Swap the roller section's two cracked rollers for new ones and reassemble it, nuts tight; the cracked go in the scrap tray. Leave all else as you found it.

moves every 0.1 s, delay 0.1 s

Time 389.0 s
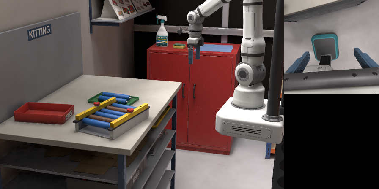C516 R567620806501600500543500590110e621518745

hold
B503500506
B512500521
B522501542
R497501500 B529501559
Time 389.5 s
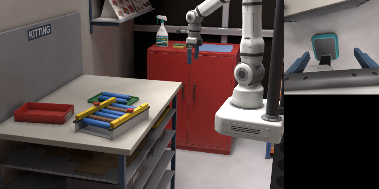C516 R564620805501600500541500591110e619518745

R498501499 B531501569
B529502570
B521502559
B511502538
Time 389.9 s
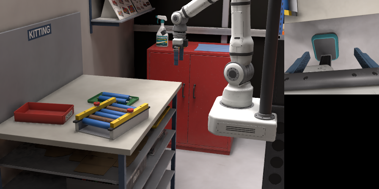C516 R544621800501600500529500596110e608518748

R503499501 B511504516
B520505501
B532504490
B539503480
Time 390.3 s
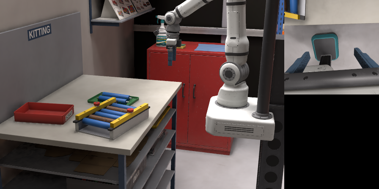C516 R535620797501600500524500597110e601518748

R500500502 B541502475
B537502471
B528501470
B516501472
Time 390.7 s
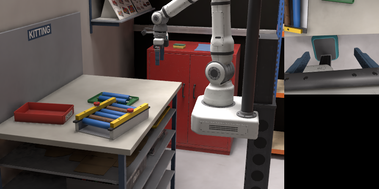C516 R520621802501600500525500597110e586518752

hold
hold
hold
hold
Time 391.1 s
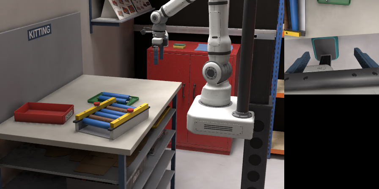C516 R520620805501600500528500596110e582518753

hold
hold
B500500500
B505500500
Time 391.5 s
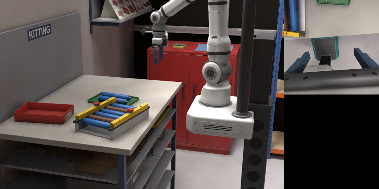C516 R520620805501600500529500596110e582518753

B515500499
B526500498
B535500496
B538500495
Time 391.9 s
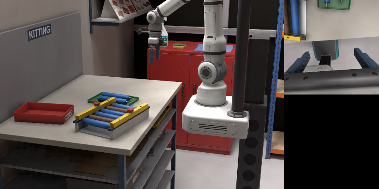C516 R513620807501600500529500596110e577518755

B534500494
B525500493
B513500493
hold
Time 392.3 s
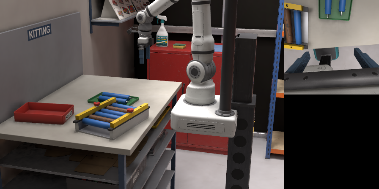C516 R502621811501600500529500596110e565518759

hold
hold
hold
R492504494500508500460 B500500500
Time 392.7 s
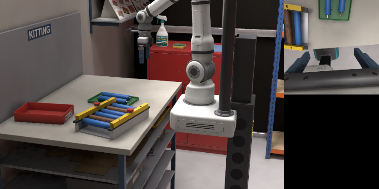C516 R501620811501600500529500596110e564518759

R485508486500517500460
R473514476500530500460
R464519468500540500460
R457523462500547500460
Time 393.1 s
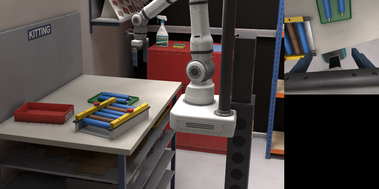C516 R494624805501600500556499583093e561518760

R454524459499551501460
R453525459499552501462
R453525459499552501500
R453525458500552501500
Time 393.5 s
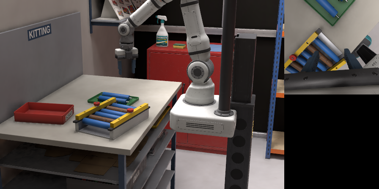C516 R476634789501600500596499528057e548520764

R453525458500553501500
R453525458499553501500
R453524459499552501500
R455523461499549501500
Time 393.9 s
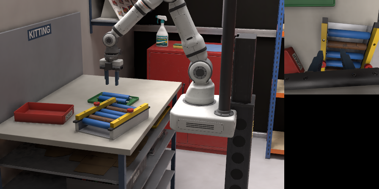C516 R458644773501600500590499457042e530525762

R459521464499545501500
R469516473499535501500
R479511482500524501500
R490505491500512501500
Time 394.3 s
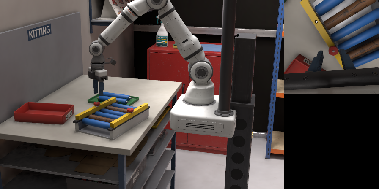C516 R444651761501600500557500418042e515533758

hold
R499500500
hold
hold
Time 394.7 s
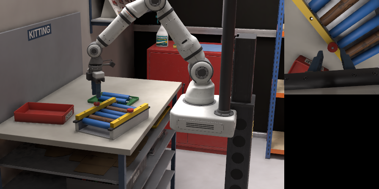C516 R441653758500600500548500412042e512534757

R500507499500492500500
R501514499500484500500
R501519498500483500500
R501519499500487500500
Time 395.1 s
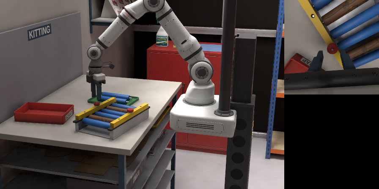C516 R441656758500600500560500420042e511536757

R501519499500493500500
R500516500500498500478
R500510500500500500500
hold
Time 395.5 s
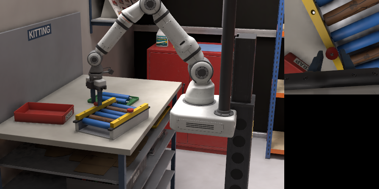C516 R441663758500600500566500425041e507538757

hold
hold
hold
R500500501500496500500
R500499501500476500500
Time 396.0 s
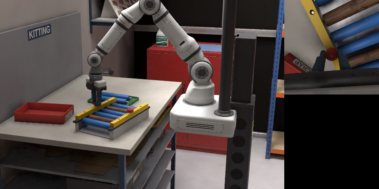C516 R441664758500600500566500425029e506539757

R500499501500453501500
R500499501500439501500
R500499500501436501500
R500499500501437500500
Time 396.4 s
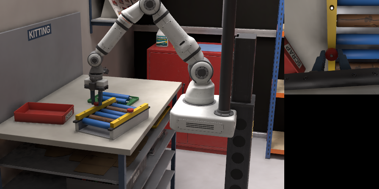C516 R441664758500600500595500468029e506539757

R500499500501437501500
R500499500500437501500
R500499500500437501500
R500499500500437500500
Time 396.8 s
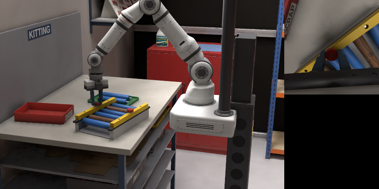C516 R441664758500600500590500543029e506539757

R500499500501437501500
R500499500501437501500
R500499501501437501500
R500499501501437500500
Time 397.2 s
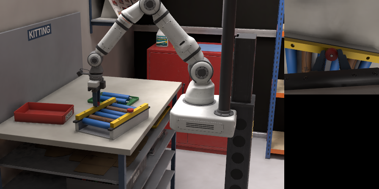C516 R441664758500600500515500599029e506539757

R500499501501437501500
R500499501501437501500
R500499501501437501500
R500499501501436501500
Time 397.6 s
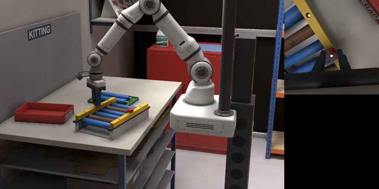C516 R441664758501600499434501575029e506539757

R500499501501436501500
R500499501501437502500
R500499501501437502500
R500499501500437502500
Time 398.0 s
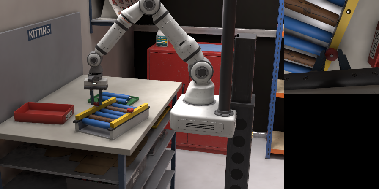C516 R441663757501600500400501497029e506539757

R500499501500437501500
R500499501500437501500
R500499501500441501500
R500499501500461501500
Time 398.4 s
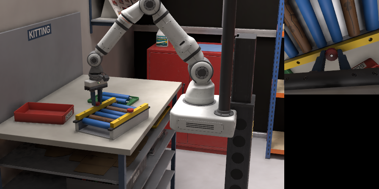C516 R441663758501600500438501422029e506539757

R499499501500483501500
hold
hold
R500500500500500500500
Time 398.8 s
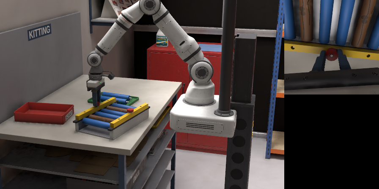C516 R441663758501600500469500405029e506539757

hold
hold
hold
R500500500500500500511
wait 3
R500500500500502500500
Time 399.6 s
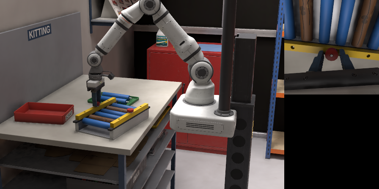C516 R441663758501600500469501405040e506539757

R500499500500521501500
R500499500500544501500
R500499500499559500500
R500500500499562500500
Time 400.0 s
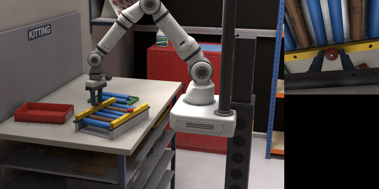C516 R441663758500600500435500424040e506539757

R500500501500563500500
R500500500500563500500
R500499500500563500500
R500500500499563499500
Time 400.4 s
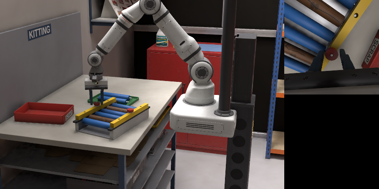C516 R441663758500600500400500500040e506539757

R500500500499563499500
R500500500499563500500
R500500500500563500500
R501500500500563500500
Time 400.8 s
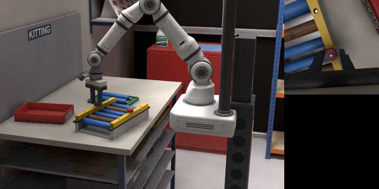C516 R441663758500600500436500577040e506539757

R500500500500563499500
R500499500499563499500
R500499500499563500500
R501500500500563500500
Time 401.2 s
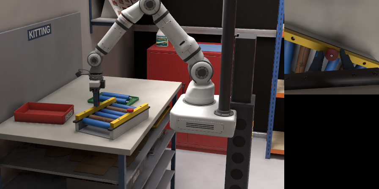C516 R441663758500600500518500598040e506539757

R501500500500563500500
R500500500499563500500
R500500500499563500500
R500500500499563500500
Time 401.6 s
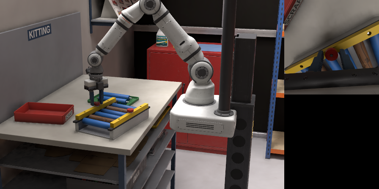C516 R441663758500600500587500550040e506539757

R500500500500563500500
R500499500500563500500
R500499500499562500500
R500499500499561500480
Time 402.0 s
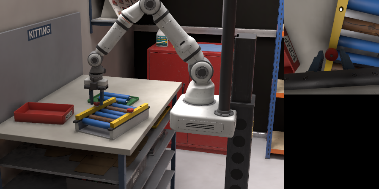C516 R441663758500600500597500476040e506539757

R500500500500543499500
R500500500500520500500
hold
hold
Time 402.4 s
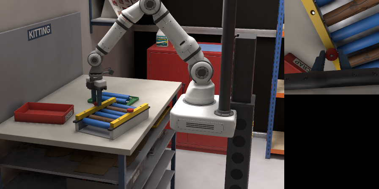C516 R442663758500600500566500425031e506539757

R499500500500500500500
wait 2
R499500500500476500500
R499500500500451500500
R499500500501437500500
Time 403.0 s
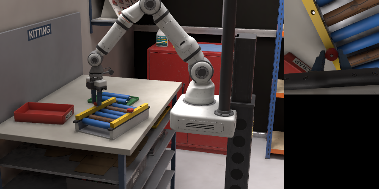C516 R442663758500600500573500432031e506539757

R500500500501436501500
R500500500500436501500
R500500500500437501500
R500500500500437501500
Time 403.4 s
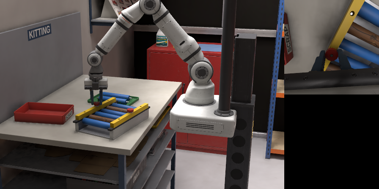C516 R441663758500600500599500512031e506539757

R500500500500437501500
R500500500500437501500
R500500500500437501500
R501500500500437501500
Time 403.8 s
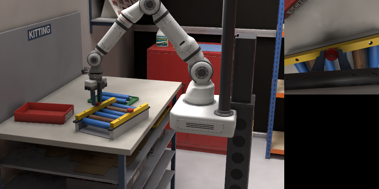C516 R441663758501600500555500583031e506539757

R501500500500437501500
R501500500500437501500
R501500500501437500500
R501500501501437500500
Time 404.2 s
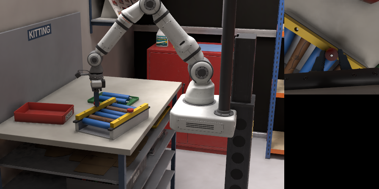C516 R441663758500600500472500596031e506539757

R501500501501437500500
R501500501501437501500
R500500501501437501500
R500500501501437501500
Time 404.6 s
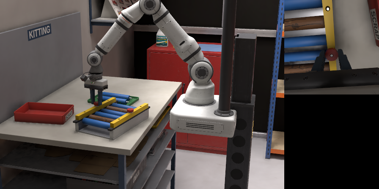C516 R441663757501600499413501550031e506539757

R500500501501436501500
R500500501501436501500
R500500501500437502500
R500500501500437501500
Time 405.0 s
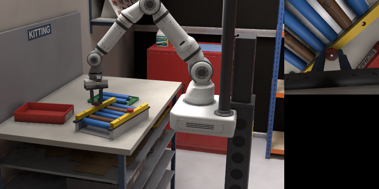C516 R441663757501600500411501455031e506539757

R499500501500441501500
R499500501500461501500
hold
R499500501500497501500
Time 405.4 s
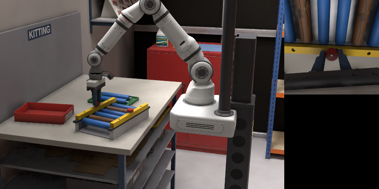C516 R442663758501600500462500407031e506539757

hold
hold
R499500501500501501510
hold
hold
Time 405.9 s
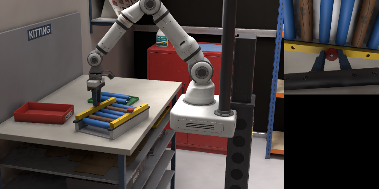C516 R442663758501600500468500405031e506539757

hold
hold
R500499499500500500500
R500499499500513500500
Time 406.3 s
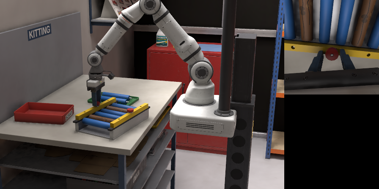C516 R441663758500600500468500405041e506539757

R500500500500536500500
R500500500500555500500
R500500500499562500500
R500500500499563500500
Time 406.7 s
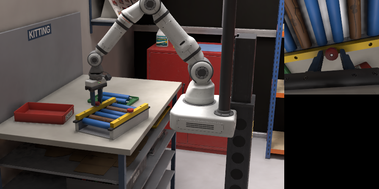C516 R441663758500600500432500426041e506539757

R501500500499563500500
R500500500500563499500
R500499500500563499500
R500500500500563499500
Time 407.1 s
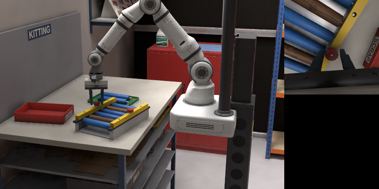C516 R441663758500600500400500505041e507539757

R501500500500563500500
R500500500500563500500
R500499500499563500500
R500500500499563500500
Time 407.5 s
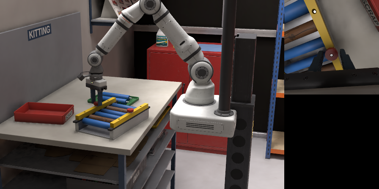C516 R441663758500600500439500579041e507539757

R500500500499563500500
R500500500500563500500
R500499500500563499500
R500499500499563499500
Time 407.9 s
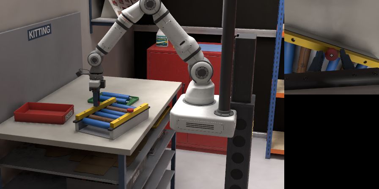C516 R441663758500600500522500598041e507539757

R500500500499563500500
R501500500500563500500
R501500500500563500500
R500500500499563500500
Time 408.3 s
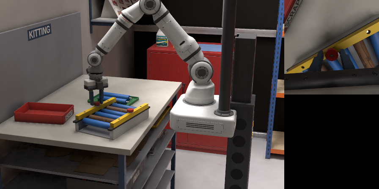C516 R441663758500600500589500546041e507539757

R500500500499563500500
R500500500500563500500
R500499500500562500500
R500500500500549500479
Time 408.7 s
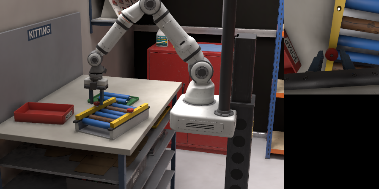C516 R441663758500600500592500461041e507539757

R500500500499527500500
hold
R500499500500501500500
hold
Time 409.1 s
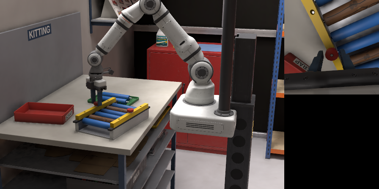C516 R441663758500600500566500425041e507539757

hold
hold
hold
hold
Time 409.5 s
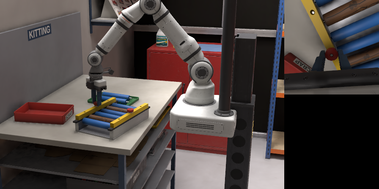C516 R441663758500600500566500425031e507539757

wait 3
R500500500500476500500
R500500500500451500500
R500500500501438500500
R500500500501437501500
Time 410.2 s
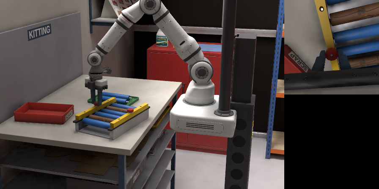C516 R441663758500600500580500440030e507539757

R500500500500437501500
R500500500500437501500
R500500500501437501500
R500500500501437501500
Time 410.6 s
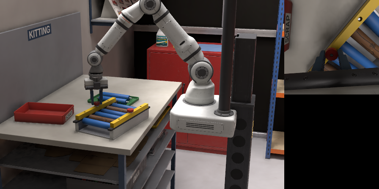C516 R441663758500600500595500533030e506539757

R500500500500437501500
R500500500500437500500
R500500500500437501500
R500500500500437501500
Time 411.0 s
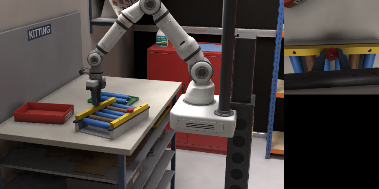C516 R441663758500600500536500593030e507539757

R500500500500437501500
R500500500500437500500
R500500500501437500500
R500500500501437501500
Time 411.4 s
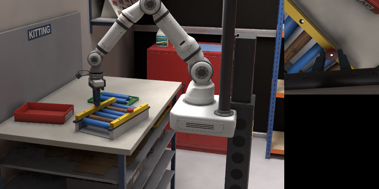C516 R441663758500600500452500587030e507538757

R500500500500437501500
R500500500501437501500
R500500500501437501500
R500500500501437501500
